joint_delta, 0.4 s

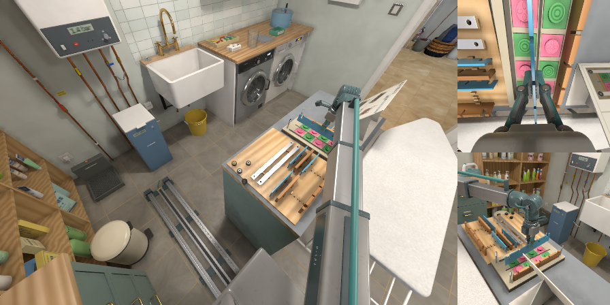R joints -23 94 205 209 3 -91 111, 859 361 960, 4 7 -100, 100 4 4, 4. Torso joints 630. Base. Camera 6 225 1613, 42 45 -79, 73 -68 0

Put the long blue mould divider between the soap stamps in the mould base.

R499479506506499527545496
